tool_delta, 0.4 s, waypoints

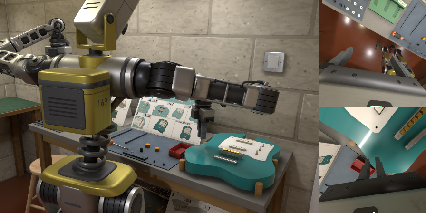R 177 400 1053, 0 100 0, 31 0 -95, 17. L -448 181 1233, 0 100 0, 93 0 -36, 110. Base. Camera 503, 0 26 97, 100 -1 0

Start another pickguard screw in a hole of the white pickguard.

R402479500501500425500 L500500500500500500500 B500500500
